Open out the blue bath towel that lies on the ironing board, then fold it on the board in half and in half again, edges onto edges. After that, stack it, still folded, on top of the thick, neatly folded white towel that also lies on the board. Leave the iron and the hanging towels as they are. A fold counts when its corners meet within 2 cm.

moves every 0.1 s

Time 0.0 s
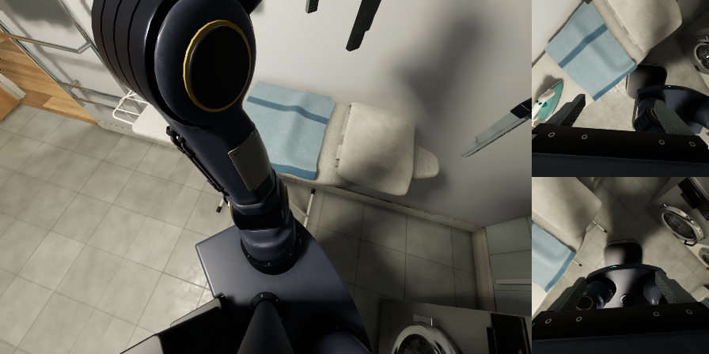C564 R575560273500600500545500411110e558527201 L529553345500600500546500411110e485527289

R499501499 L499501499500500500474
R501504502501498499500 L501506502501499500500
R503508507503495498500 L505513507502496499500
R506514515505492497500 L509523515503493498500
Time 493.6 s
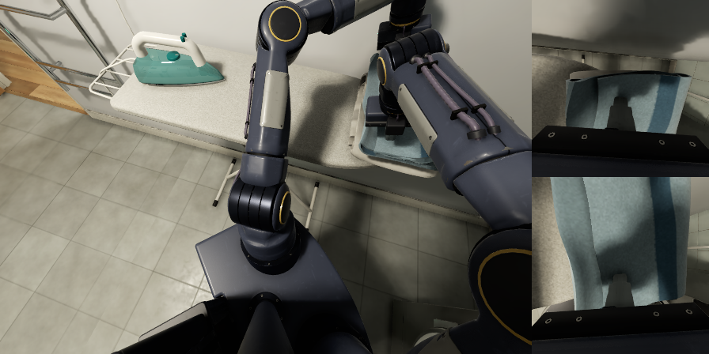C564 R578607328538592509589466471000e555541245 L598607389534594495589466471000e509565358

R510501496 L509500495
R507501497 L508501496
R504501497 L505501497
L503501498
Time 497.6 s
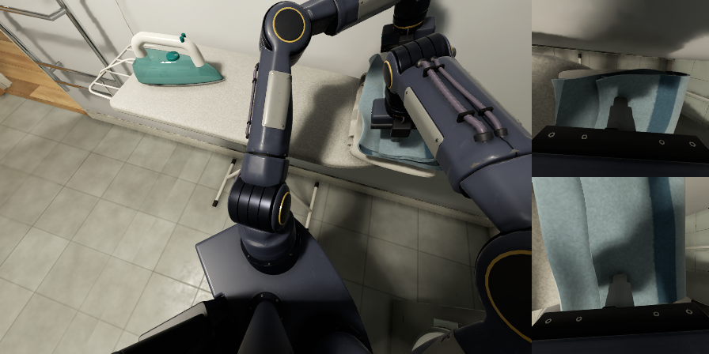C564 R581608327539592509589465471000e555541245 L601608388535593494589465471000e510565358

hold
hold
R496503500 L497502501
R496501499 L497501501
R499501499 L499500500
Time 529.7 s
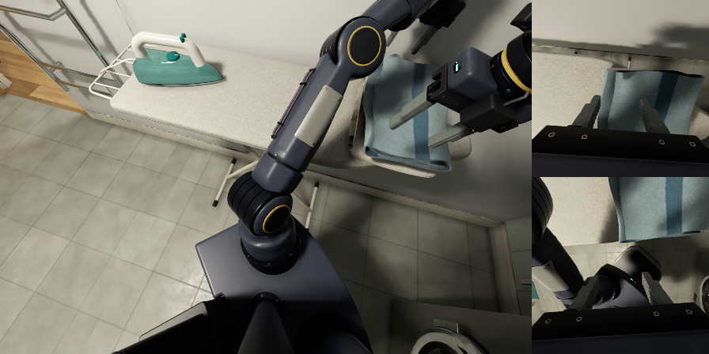C564 R563574305477596515592527470068e568532220 L593592391489599508595513470062e540564343

hold
hold
L513509500504501498469
L526517502507501498500
L523518500506501502500
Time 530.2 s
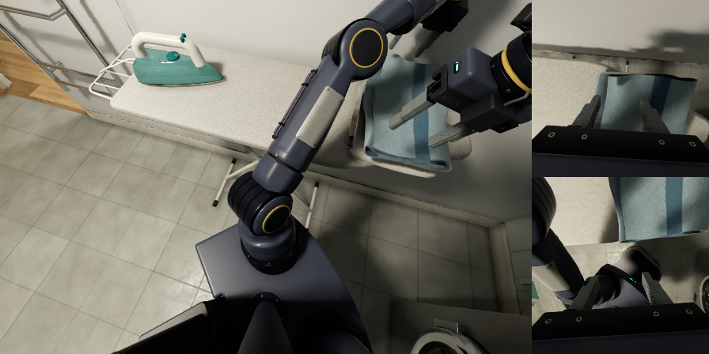C564 R563574305477596515592527470068e568532220 L598595392491599512594512469062e543565343

L513516498505500507500
L503514497504500508500
L499512497502500506500
L496510499501500503500
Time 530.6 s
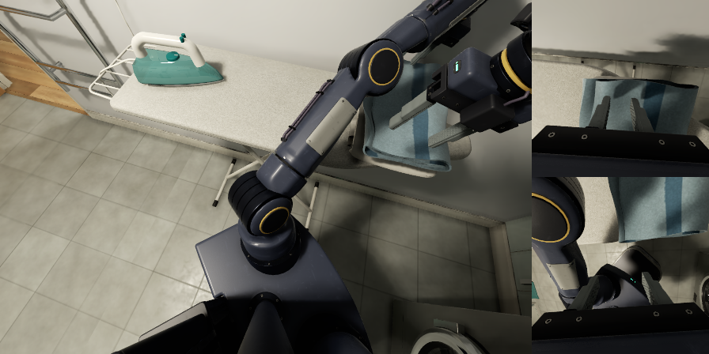C564 R563574305477596515592527470068e568532220 L601601392482597517593523470031e551571340

L496510499
L495509500
L495508500500500498500
L496506499499500496500
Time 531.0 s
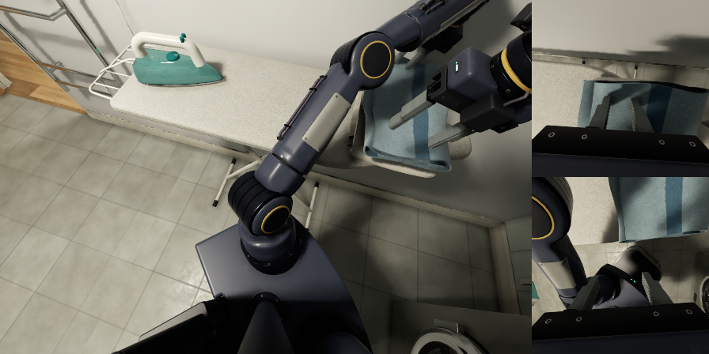C564 R563574305477596515592527470068e568532220 L600605392481597518592524470031e545568343

L497504499498500495500
L498504499498500493500
L497503499497500491500
L497502498497500490500
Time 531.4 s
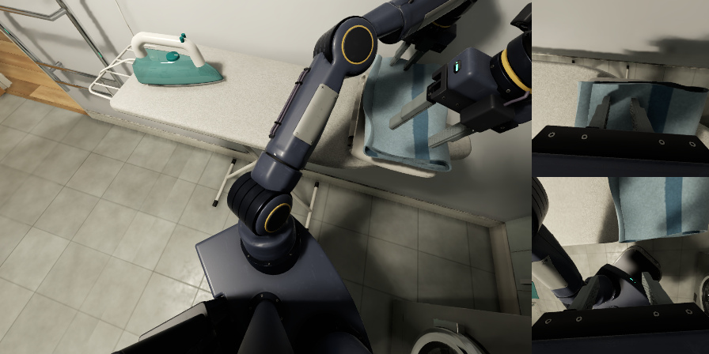C564 R563574305477596515592527470068e568532220 L599606392492599514594512470031e537565347

L498502498497500491500
L499501498498500494500
hold
R500501498
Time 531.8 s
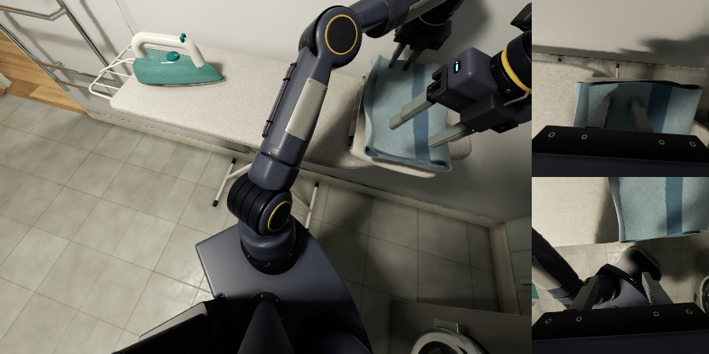C564 R563574305477596515592527470068e568532220 L599607392501599511595503469031e531563349

L499501499
hold
hold
L499499499500500496500
L499496500499500491500
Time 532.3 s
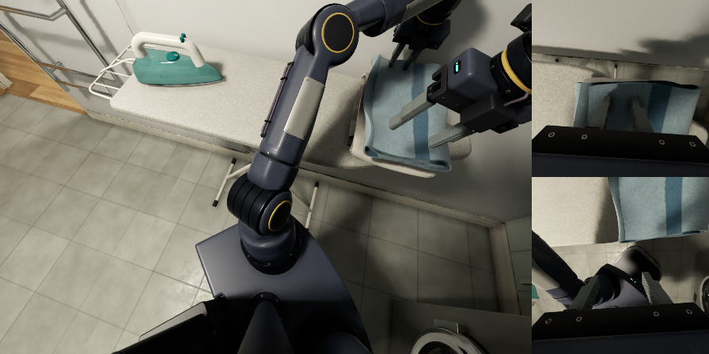C564 R563574305477596515592527470068e568532220 L599606392505599511595499469031e529562349

L499494502498500488500
L499493505497500487500
L498495506497500489500
L496498506497500492500
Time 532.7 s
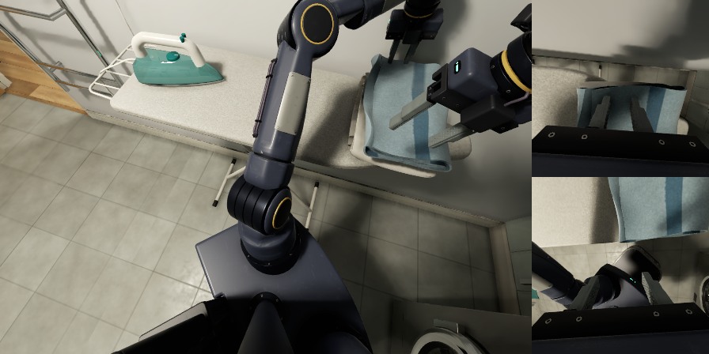C564 R563574305477596515592527470068e568532219 L599604395520598507594483470031e520560351

L494501504
L492503503e491503503
L491503502
L489502502
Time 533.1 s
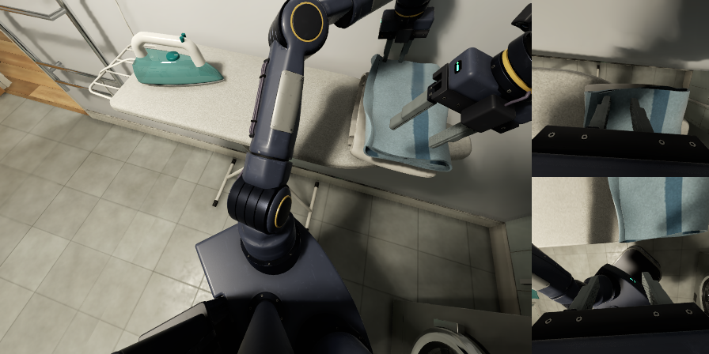C564 R563574305477596515592527470068e568532219 L595605397523597506593480470031e516560353

L489501501
L489501502
L490500502
L489500502
